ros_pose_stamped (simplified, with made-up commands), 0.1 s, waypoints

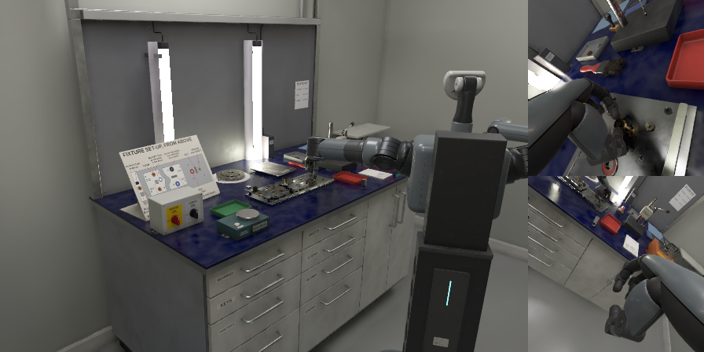R 520 -121 174, 0 0 -100, 54 84 0, 10, tips 17 28 108, 26 65 109, 6 44 75, -13 40 67. L 641 573 28, 0 0 -100, -93 -37 -1, 6, tips 17 -29 108, 25 -59 110, 6 -45 64, -14 -43 57. Base. Camera -1460 244 733, 91 26 -32, 27 -96 0
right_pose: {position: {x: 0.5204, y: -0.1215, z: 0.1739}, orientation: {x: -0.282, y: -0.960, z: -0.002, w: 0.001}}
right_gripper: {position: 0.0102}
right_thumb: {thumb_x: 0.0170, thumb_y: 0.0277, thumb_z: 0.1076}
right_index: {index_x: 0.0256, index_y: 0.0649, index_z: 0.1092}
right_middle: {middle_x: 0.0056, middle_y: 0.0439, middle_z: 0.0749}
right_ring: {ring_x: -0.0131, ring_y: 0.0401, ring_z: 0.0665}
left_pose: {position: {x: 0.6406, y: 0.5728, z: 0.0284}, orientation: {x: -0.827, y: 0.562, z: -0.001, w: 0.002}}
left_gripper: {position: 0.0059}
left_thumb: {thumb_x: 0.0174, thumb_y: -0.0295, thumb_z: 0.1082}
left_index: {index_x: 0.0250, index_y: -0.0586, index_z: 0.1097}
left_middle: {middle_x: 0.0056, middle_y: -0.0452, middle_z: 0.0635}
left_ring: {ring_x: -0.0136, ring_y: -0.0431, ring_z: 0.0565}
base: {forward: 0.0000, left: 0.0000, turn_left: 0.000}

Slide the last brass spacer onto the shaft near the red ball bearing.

right_pose: {position: {x: 0.5198, y: -0.1215, z: 0.1743}, orientation: {x: -0.283, y: -0.959, z: -0.002, w: -0.001}}
right_gripper: {position: 0.0107}
right_thumb: {thumb_x: 0.0162, thumb_y: 0.0273, thumb_z: 0.1076}
right_index: {index_x: 0.0253, index_y: 0.0650, index_z: 0.1092}
right_middle: {middle_x: 0.0056, middle_y: 0.0438, middle_z: 0.0746}
right_ring: {ring_x: -0.0132, ring_y: 0.0402, ring_z: 0.0662}
left_pose: {position: {x: 0.6408, y: 0.5729, z: 0.0312}, orientation: {x: -0.827, y: 0.562, z: -0.003, w: 0.009}}
left_gripper: {position: 0.0000}
left_thumb: {thumb_x: 0.0184, thumb_y: -0.0400, thumb_z: 0.1038}
left_index: {index_x: 0.0240, index_y: -0.0497, index_z: 0.1048}
left_ring: {ring_x: -0.0134, ring_y: -0.0422, ring_z: 0.0565}
base: {forward: -0.0003, left: 0.0000, turn_left: -0.001}
